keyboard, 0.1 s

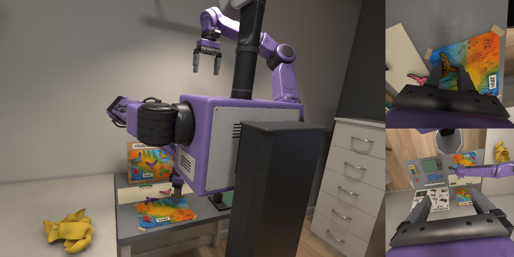R 53 -83 858, 0 100 0, -90 0 -44, 94. L -33 523 834, 0 100 0, -10 0 -100, 38. Base. Camera 560, 2 21 98, 100 -8 0

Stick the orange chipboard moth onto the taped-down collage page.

L> f5 x9
